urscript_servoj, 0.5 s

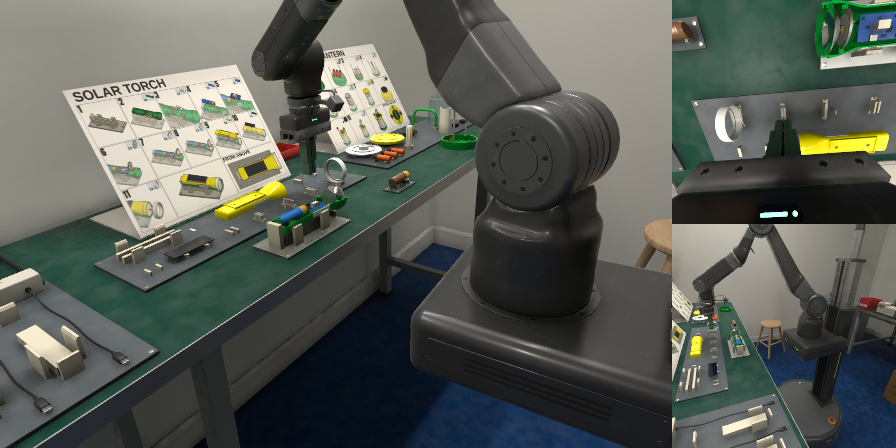R joints 16 47 80 0 53 -12, 561 -209 67, 0 0 -100, 6 100 0, 1. Torso joints 436. Base. Camera -31 561 370, 52 -75 -41, -83 -55 -5
servoj([0.2744, 0.8163, 1.3953, -0.0007, 0.9287, -0.2091])
rq_move(253)
set_torso([0.436])
set_base([0.000, 0.000, 0.0000])

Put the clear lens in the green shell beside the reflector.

servoj([0.2736, 0.7957, 1.3893, -0.0002, 0.9557, -0.2085])
rq_move(255)
